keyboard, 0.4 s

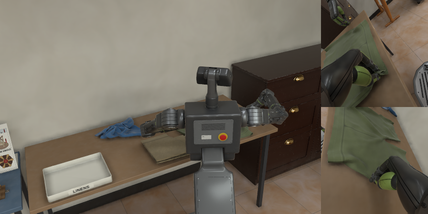R 582 1114 1907, 0 100 0, -99 0 17, 0, tips 12 58 118, 19 45 123, 3 49 125, -12 51 122, -27 53 110. L 245 1140 1672, 0 100 0, -90 0 -44, 0, tips 15 -37 125, 22 -51 126, 3 -50 126, -13 -47 121, -28 -49 109. Base. Camera 1166, -3 45 89, 100 6 0

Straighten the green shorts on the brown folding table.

L> f5
